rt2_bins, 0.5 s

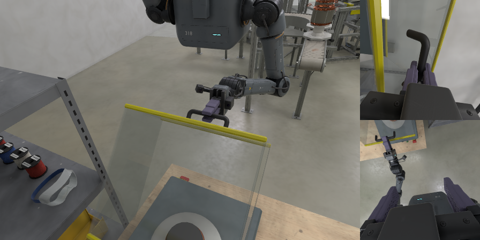R 392 6 1809, 0 0 -100, 0 -100 0, 94. L 521 196 1386, 100 0 8, -8 -1 100, 14. Base. Camera 1025 413 1784, -68 -43 -60, -47 88 -10

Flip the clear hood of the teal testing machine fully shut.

0 128 128 128 128 128 128 0 103 128 33 129 132 129 255 128 128 128
